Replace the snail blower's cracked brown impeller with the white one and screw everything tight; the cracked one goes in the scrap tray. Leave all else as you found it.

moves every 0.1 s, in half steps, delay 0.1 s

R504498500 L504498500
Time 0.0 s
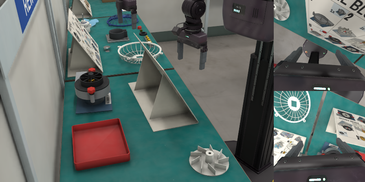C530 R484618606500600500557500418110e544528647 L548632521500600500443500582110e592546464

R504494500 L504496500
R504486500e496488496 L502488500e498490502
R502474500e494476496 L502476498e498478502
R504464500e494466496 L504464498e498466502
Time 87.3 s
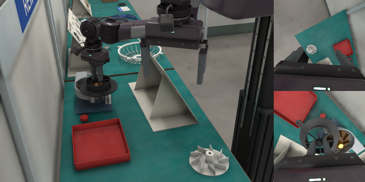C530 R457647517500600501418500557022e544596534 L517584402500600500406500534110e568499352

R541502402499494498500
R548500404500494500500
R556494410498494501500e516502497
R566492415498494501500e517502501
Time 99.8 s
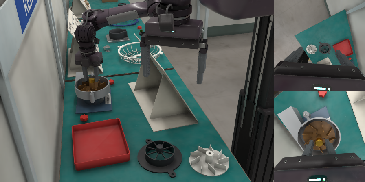C530 R443661549500600500591500459038e521584557 L517584402500600500406500534110e568499352

R504500499500604500500
R502498499500604500500
R504500501500602500500
R502498499502602499500
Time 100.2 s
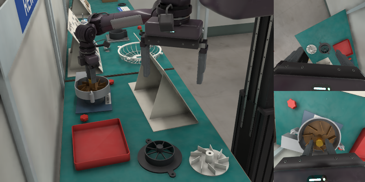C530 R443661549500600499534499406038e525589548 L517584402500600500406500534110e568499352

R502498499502602499500
R502500501500602500500
R504500501501602502500
R502498499501602502500
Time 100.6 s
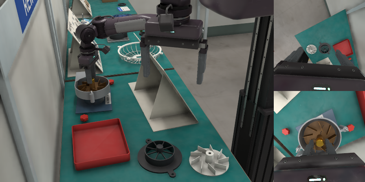C530 R443661549500600500457500410038e530592541 L517584402500600500406500534110e568499352

R502498499500604500500
R501498502502604499500
R500498500502602499500
R502498499501602502500
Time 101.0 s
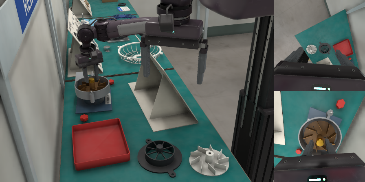C530 R443661549501600500409501458038e531593538 L517584402500600500406500534110e568499352

R502498499501602502500
R502498501502602499500
R502498499502602499500
R501500502500604500500
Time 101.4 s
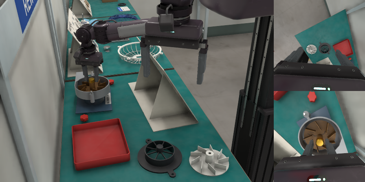C530 R444661549500600500410500544038e532594533 L517584402500600500406500534110e568499352

R501500502500602500500
R502498501502602499500
R502500501502602499500e487496491
R501500502501596502500
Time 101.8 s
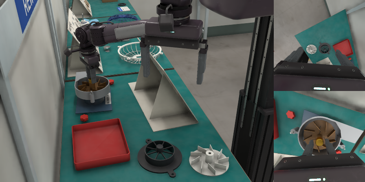C530 R443661549501600500468500595038e529593530 L517584402500600500406500534110e568499352

R503498503500560500500
R502498501500520500500
hold
R502498499500498500462
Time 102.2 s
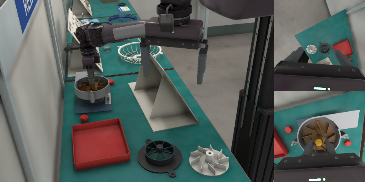C530 R444661549500600500494500600038e528593529 L517584402500600500406500534110e569499352

R502498501
hold
hold
hold
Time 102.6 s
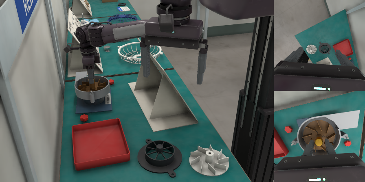C530 R444661549500600499493501600026e528593529 L517584402500600500406500534110e569499352

hold
hold
hold
R502498501500456500500
R502498501500410500500
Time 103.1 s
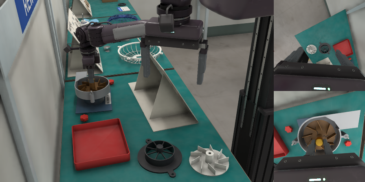C530 R444661549500600499489501599025e529593530 L517584402500600500406500534110e569499352

R502498501500394500500
R502498501501392502500
R504498501501392502500
R504498501500392500500
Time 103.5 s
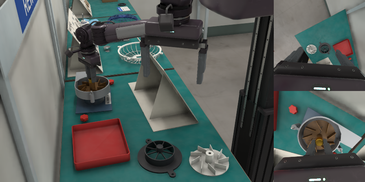C530 R443661549500600500422500562025e532594533 L517584402500600500406500534110e568499352

R504498499500392500500
R504498499500392500500
R504498499500392500500
R504498499500392500500
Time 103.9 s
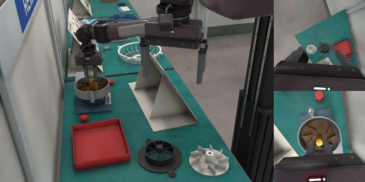C530 R443661549500600500401500486025e532594536 L517584402500600500406500534110e569499352

R506498498500392500500e487492525
R506498498500392500500
R506498498500390500500
R506498498502390499500
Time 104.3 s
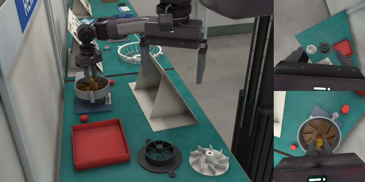C530 R443661549500600500442499418025e530592541 L517584402500600500406500534110e569499352

R506498498502392499500
R506498500502392499500
R506498500502392499500
R506498500502392499500
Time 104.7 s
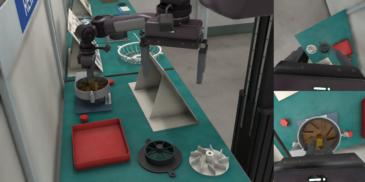C530 R443661548499600499520500402025e526590547 L517584402500600500406500534110e569499352

R507498502502392499500
R507498502502392499500
R507498502502392499500
R507498502502392499500
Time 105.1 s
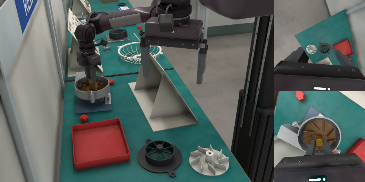C530 R443661548500600499585500447025e521585556 L517584402500600500406500534110e569499352

R505498503502392499500
R505498503500392500500
R505498503500392500500
R506498505500392500500
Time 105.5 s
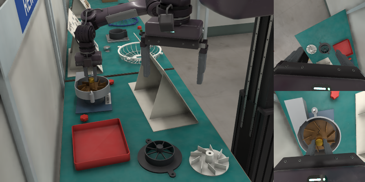C530 R443661548500600499599500516025e518580562 L517584402500600500406500534110e569499352

R503496503500392500500
R503496503501390502500e486482515
R503496503501392502500
R503498503501400502514
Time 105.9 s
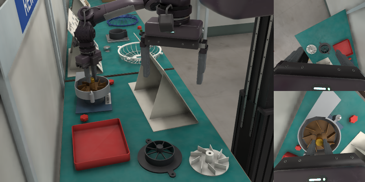C530 R444661548501600500556500583025e515576567 L517584402500600500406500534110e568499352

R502498501500438500513
R502498501500476500500
hold
R502498499500508500500
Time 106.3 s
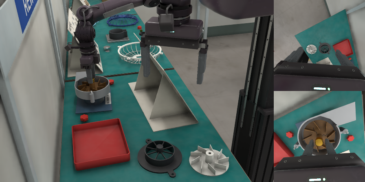C530 R444661549500600500511500599038e513573569 L517584402500600500406500534110e568499352

R502498499500544500500
R502498499500582500500
R504498499500600500500e511522480
R504498499500604500500
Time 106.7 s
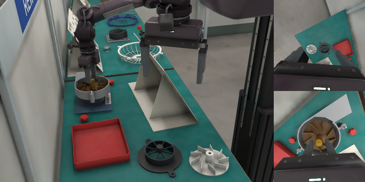C530 R443661549500600500551500586038e515576567 L517584402500600500406500534110e568499352

R504500499502604499500
R502498499502604499500
R502498499500602500500e512522471
R502498499501602502500
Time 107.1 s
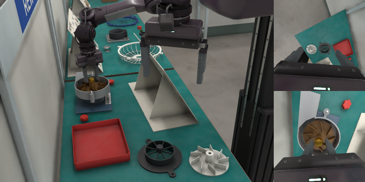C530 R444661549501600500594499534038e517579563 L517584402500600500406500534110e568499352

R504500499502602499500
R502498499502602499500
R502498499500602500500
R502500499500604500500
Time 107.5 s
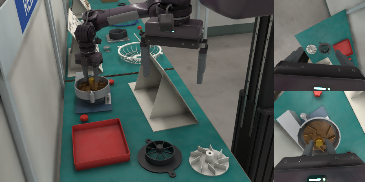C530 R443661548500600500586500449038e521585555 L517584402500600500406500534110e568499352

R502498499500602500500
R502498499502602499500
R502498499502602499500
R502498501501602502500
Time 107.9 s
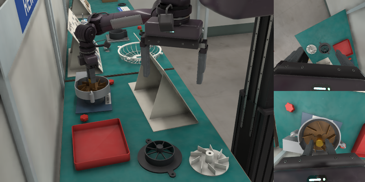C530 R443661548501600500524500403038e525590547 L517584402500600500406500534110e568499352

R502498501501602502500
R502500501500602500500
R502498499502602499500
R504498501502600499500
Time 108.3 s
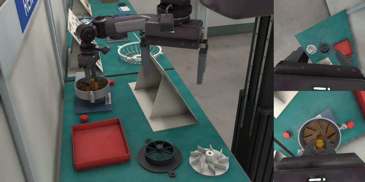C530 R443661549501600499448500414038e530592540 L517584402500600500406500534110e568499352

R502498501501600502500
R501498502501602502500
R500498500502602499500
R502500499502602499500
